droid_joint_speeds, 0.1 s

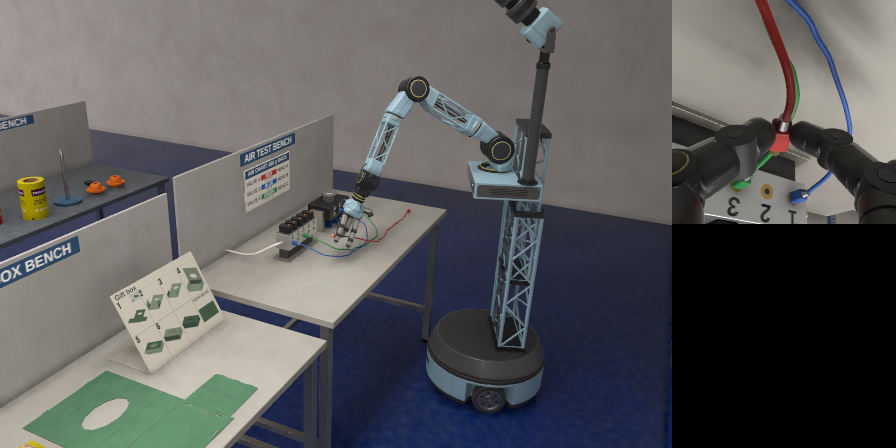R joints -10 53 20 103 -92 18 3, 773 313 114, 43 11 -90, -24 97 0, 9, tips 0 -18 175, 30 94 176, 0 14 177, -30 94 177. Torso joints 679. Base. Camera 537 3015 1247, 9 -92 -37, -99 -10 2

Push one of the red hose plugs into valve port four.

[-0.05, 0.12, -0.01, -0.28, 0.47, 0.34, 0.19, 1.00, 0.000, 0.000, 0.000, 0.000, 0.000, 0.000, 0.000, 0.000, 0.000, 0.000, 0.000, 0.000, 0.000, 0.000, 0.000, 0.00]
